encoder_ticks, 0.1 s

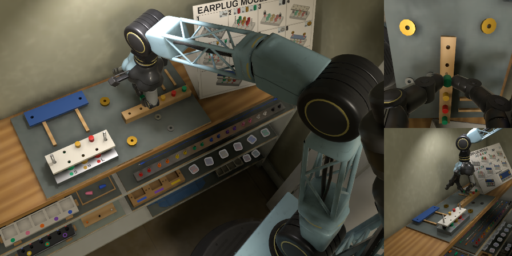R joints 1 13 4 105 -2 60 21, 655 21 109, 5 -2 -100, 95 -29 6, 9, tips 0 -18 175, 30 107 171, 0 14 177, -30 110 168. Torso joints 260. Camera 187 508 1108, 25 -44 -86, -74 -66 12
2061,2192,2096,3238,2022,2727,2287,9,0,-18,175,30,107,171,0,14,177,-30,110,168,260

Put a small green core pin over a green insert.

2029,2205,2108,3211,2016,2744,2333,0,0,-6,170,30,109,170,0,-5,169,-30,105,171,260
